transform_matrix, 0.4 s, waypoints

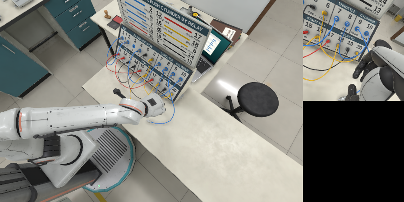R 524 -223 173, -13 15 -98, 97 -20 -16, 7, tips 24 46 155, 25 88 157, 9 62 105, -14 57 93, -30 56 84. Base. Camera 385 -414 892, 24 26 -93, 65 -76 -5
matrix: 0.220 0.967 -0.132 0.524 0.968 -0.199 0.152 -0.223 0.120 -0.161 -0.980 0.173; gripper: 0.007; thumb: 0.024 0.046 0.155; index: 0.025 0.088 0.157; middle: 0.009 0.062 0.105; ring: -0.014 0.057 0.093; little: -0.030 0.056 0.084
base: 0.000 0.000 0.000

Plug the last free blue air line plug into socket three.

matrix: -0.201 0.964 -0.172 0.503 0.917 0.247 0.312 -0.243 0.343 -0.096 -0.934 0.099; thumb: 0.025 0.046 0.155; index: 0.024 0.088 0.157
